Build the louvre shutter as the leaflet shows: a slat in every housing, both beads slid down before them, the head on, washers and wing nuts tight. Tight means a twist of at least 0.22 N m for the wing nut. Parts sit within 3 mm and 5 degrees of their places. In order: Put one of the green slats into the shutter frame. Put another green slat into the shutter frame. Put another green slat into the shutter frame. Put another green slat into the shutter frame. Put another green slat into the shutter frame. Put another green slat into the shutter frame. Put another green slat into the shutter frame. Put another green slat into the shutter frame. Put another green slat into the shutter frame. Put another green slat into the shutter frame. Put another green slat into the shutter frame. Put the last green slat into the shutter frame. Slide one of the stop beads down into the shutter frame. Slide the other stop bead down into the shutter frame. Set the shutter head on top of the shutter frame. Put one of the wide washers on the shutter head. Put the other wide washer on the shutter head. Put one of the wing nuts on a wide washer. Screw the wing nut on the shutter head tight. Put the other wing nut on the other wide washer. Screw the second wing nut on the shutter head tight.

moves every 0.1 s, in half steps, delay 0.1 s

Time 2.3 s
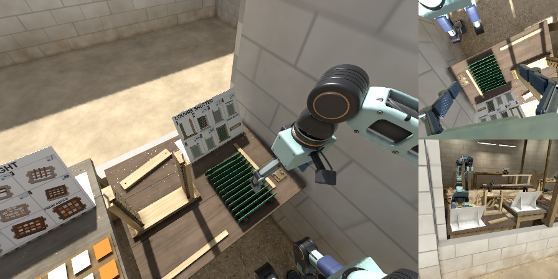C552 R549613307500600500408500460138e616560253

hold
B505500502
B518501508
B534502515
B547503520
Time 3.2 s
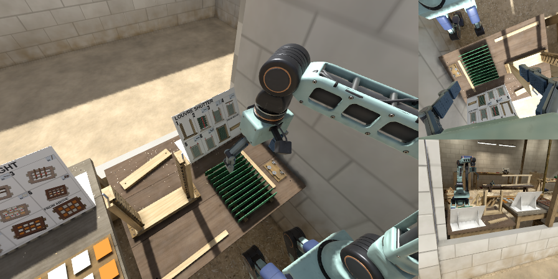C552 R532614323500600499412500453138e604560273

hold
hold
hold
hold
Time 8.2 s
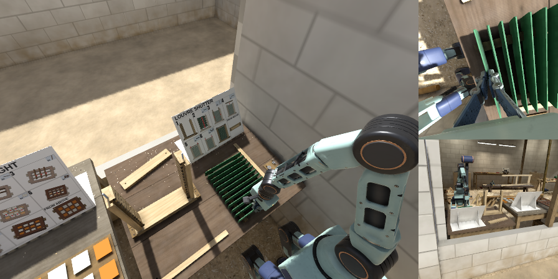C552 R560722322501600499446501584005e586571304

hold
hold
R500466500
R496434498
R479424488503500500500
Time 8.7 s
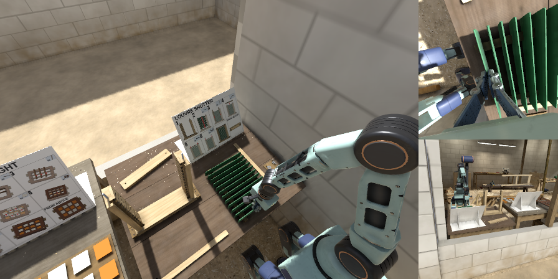C552 R560719322502600499446502584004e588569302

R454440476507500500500
R429464461510498500500
R415492452513498501500
R410508448514500502500
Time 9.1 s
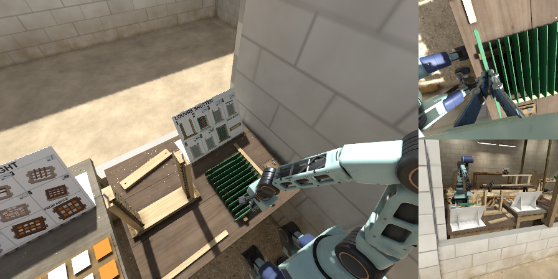C552 R551706317501600504445497584004e592564289

R409510446514500502500
R409508446514498502500
R407510447514498502500
R410510448515498504500
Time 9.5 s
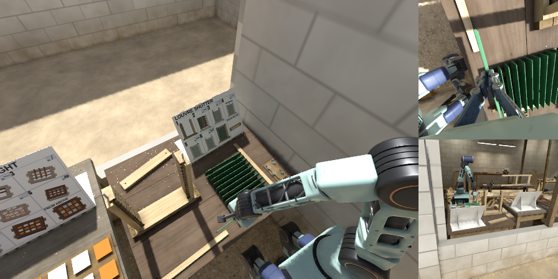C552 R531708306501599515445488582004e579567285

R411508450515498504500e435524452
R410506451515498504500e437528434
R407508450516498506500e437532420
R406508456517498507500e443536411
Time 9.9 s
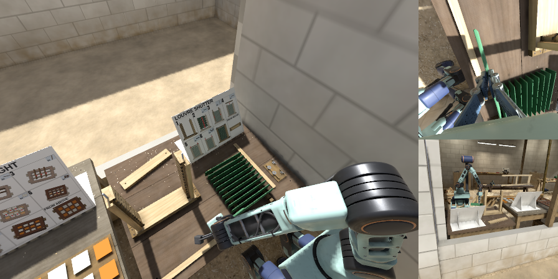C552 R511710296500597526444478580004e564573275

R403506463521498510500e450542393
R406504470525498514500e460548377
R402504475525496519500
R410500490528496522500
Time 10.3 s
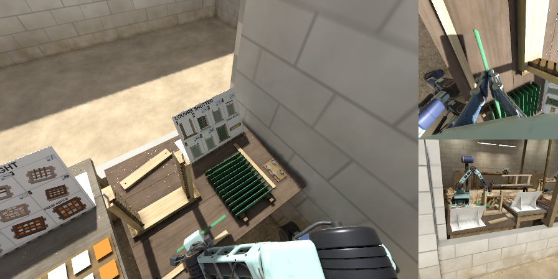C552 R490711288494591540445463575004e552582253

R417498504528494527500
R430496512527494528500
R443494520524494527500
R462494522519496521500
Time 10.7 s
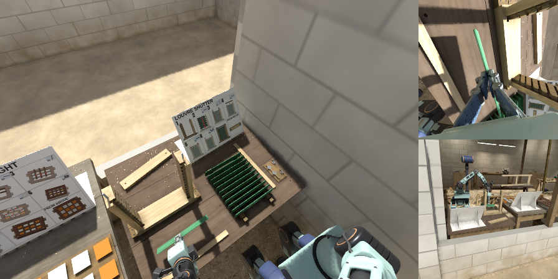C552 R472711287478580557451441564004e549597226

R485496513511498512500
hold
R502500503
hold
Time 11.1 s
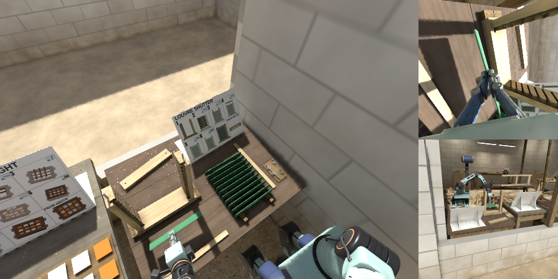C552 R467710290469571563456431557004e550606215

hold
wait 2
R500502500
Re496498498
Re491496494
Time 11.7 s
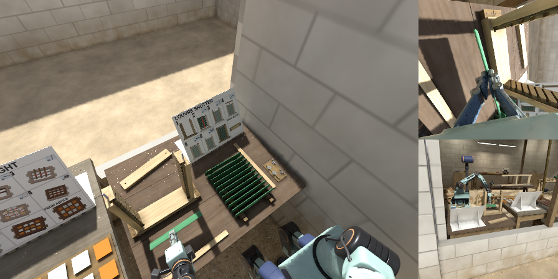C552 R467710290470572563456431557004e550606215

Re490494492
Re491494494
R500500500e494494495
Re495496496
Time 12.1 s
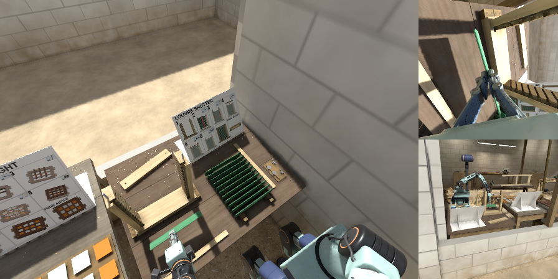C552 R467710290470572563456431558004e549605214

hold
hold
hold
hold
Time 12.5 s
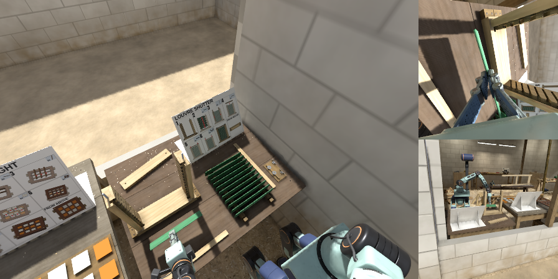C552 R467710290470572563456431557004e548605213

R501500502
R505500504 B499501501
R507500507 B499503501
R510498510 B499506502
R513500515 B500508503
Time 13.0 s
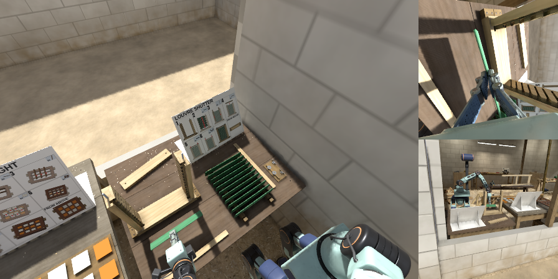C552 R467710290469571563456431557004e548605212

R518500519500502500500 B500509504
R520500522500504500500 B499510505
R523498526 B499512505
R525498526502502499500 B499513506
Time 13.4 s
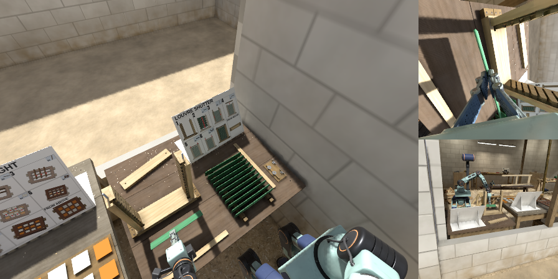C552 R467710291469572563456431558004e546604210

R528500529502502499500 B499514506
R529500531500504500500 B499515506
R529500531 B499516507
R530500533499504498500 B499516507
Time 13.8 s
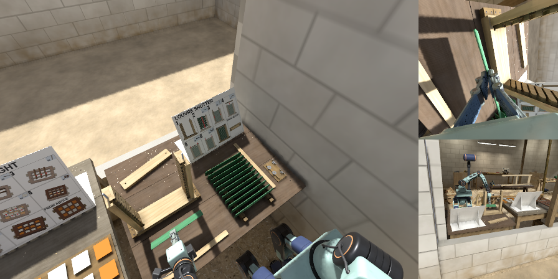C552 R468710291469571563456431557004e542602206

R531500534 B498515507
R531500534500504500500 B498515507
R532498532 B499516507
R528498529502502499500 B499516507
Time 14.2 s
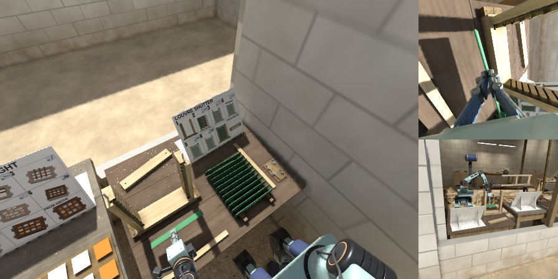C552 R468710291470572563456431558004e537601202

R528500529502504499500 B499514506
R527500528 B499513506
R524500524500502500500 B499512505
R519500521 B499511505
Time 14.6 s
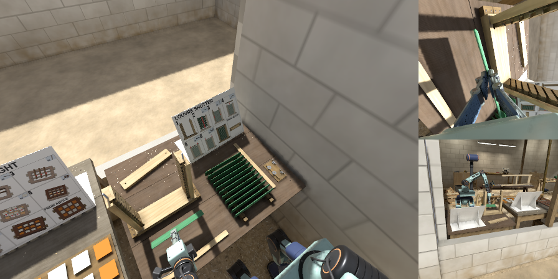C552 R468710291470571563456431557004e532600198

R518500519500502500500 B499509504
R514500517 B499507503
R511500512 B500506502
R507500507 B500504502
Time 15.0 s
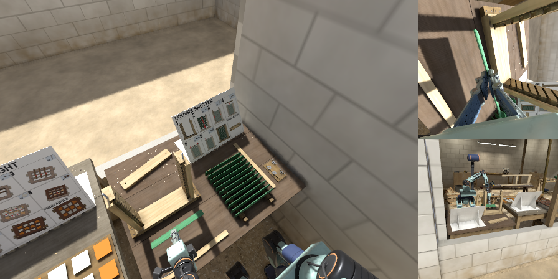C552 R469710291470571563456431557004e528600196

R502500503
hold
hold
hold
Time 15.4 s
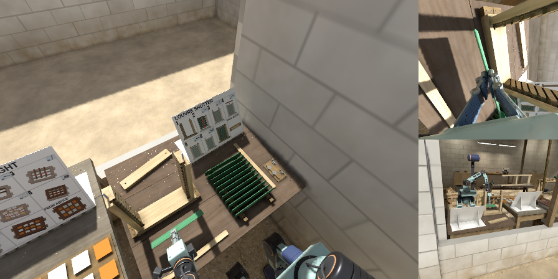C552 R468710291469571563456431557004e528600196

hold
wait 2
Re493500497
R500502500
Re489498495
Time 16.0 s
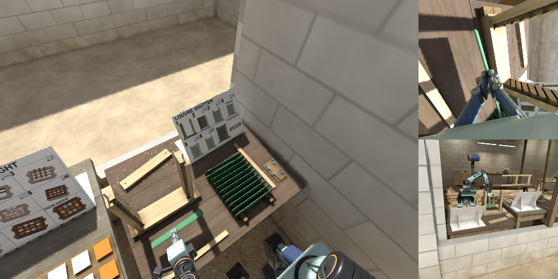C552 R468710291469571563456431557004e527599195

Re488498496
R500500500e487496495
Re487498495
Re487498495
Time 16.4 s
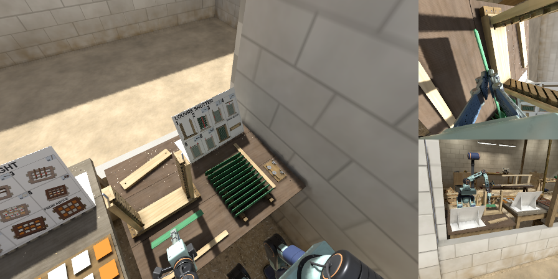C552 R468710291469571563456431557004e525599195

Re487496495
Re487496495
R502502499e487498495
Re488498496
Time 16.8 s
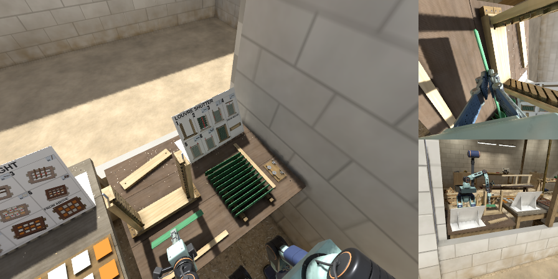C552 R468710291469571563456431557004e522599193

Re489496498
R500500500e489496498
Re491496497
Re492498499
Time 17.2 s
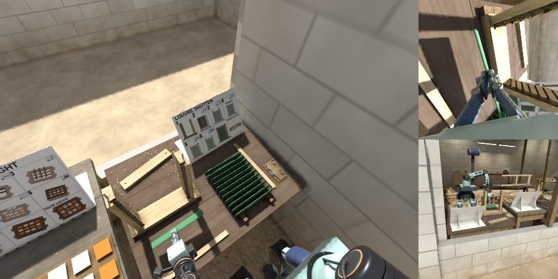C552 R468710291469571563456431557004e520598193

Re493498497
Re493496497
R502498499e493496500
R503500500e496496498
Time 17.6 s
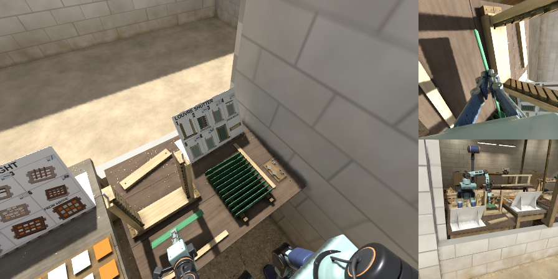C552 R468710291469571563456430557004e518598192

Re497498500
Re497498502
R500498500e498498501
Re498498501
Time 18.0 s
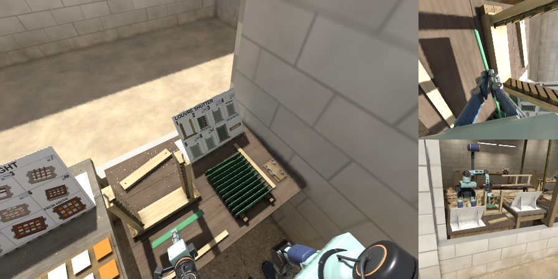C552 R468710291469571563456431557004e517598192

R500498500
hold
hold
hold
hold
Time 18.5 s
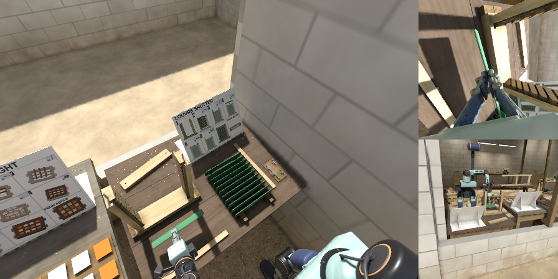C552 R468710291469571563456431557004e517597192

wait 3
Re492490510
R500498500
Re489482515
hold
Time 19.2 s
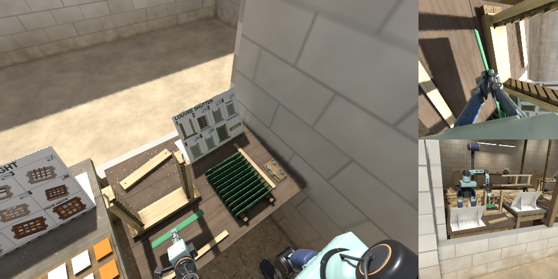C552 R468710291469571563456431557004e516596193

Re490486514
Re488484518
Re486476522
Re482472530
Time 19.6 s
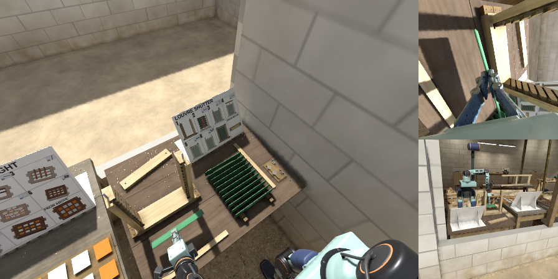C552 R468710291469571563456431557004e514592197

Re477468540
Re474462550
R499500498e470456565
Re467452582
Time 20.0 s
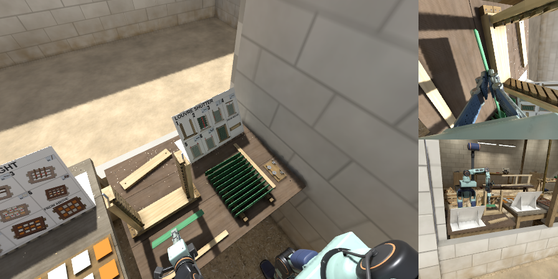C552 R468710291469571563456431557004e509586205

Re467456593
Re470460604
R499498498498500501500e475468605
R496498498e486482571
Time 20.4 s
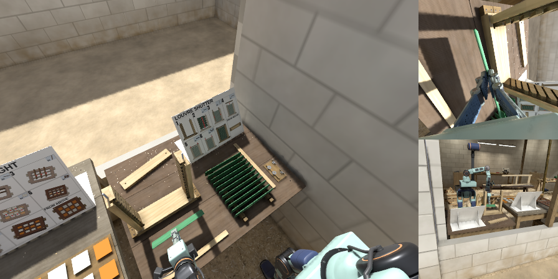C552 R469710291470571563456431557004e503577224

Re495496531
hold
hold
R492498513506498508500
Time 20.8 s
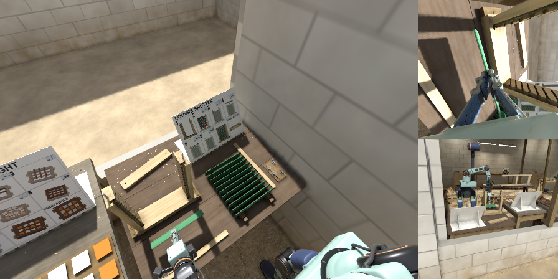C552 R468710291469571563456431557004e501574233

R480494524513498518500
R472494529516496523500
R470492531517496525500
R476492529516496523500
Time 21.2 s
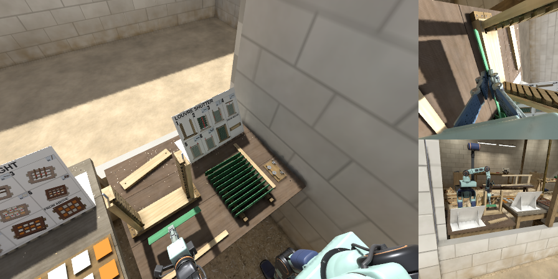C552 R465709296461562568463422551004e500580233

R482494523513496518500
R488496511507498510500
R495498503
hold
